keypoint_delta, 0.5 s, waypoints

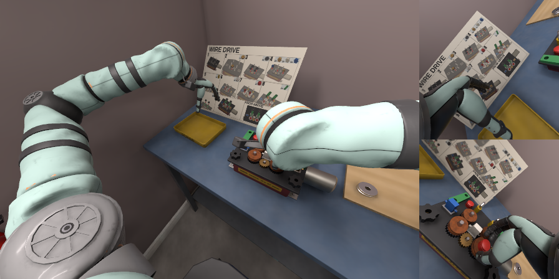R 139 317 220, 0 100 0, 59 0 81, 31, tips 13 17 104, 20 61 105, 5 61 105. L -42 273 464, 0 100 0, -73 0 -69, 81, tips 13 10 103, 20 -89 104, 5 -90 105. Base. Camera 415, -9 70 71, 99 13 0

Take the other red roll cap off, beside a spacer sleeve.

R501500500511500515487500483t500509500i500493501m500492500 L500500500t500500500i500500500m500500500 B500500500
